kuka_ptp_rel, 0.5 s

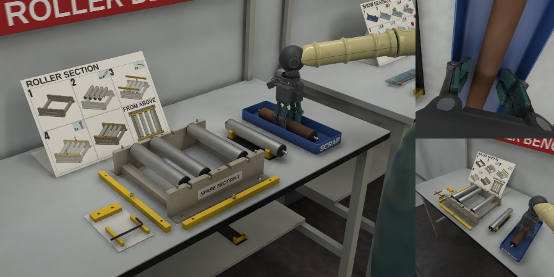R joints 124 64 54 109 -78 -81 53, 680 -403 31, 0 0 -100, -24 -97 0, 64. Torso joints 506. Camera -59 959 783, 55 -69 -47, -78 -62 -1

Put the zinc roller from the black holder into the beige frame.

PTP_REL {A1 4.25, A2 -2.24, A3 2.47, A4 -1.37, A5 4.65, A6 -5.05, A7 0.66}
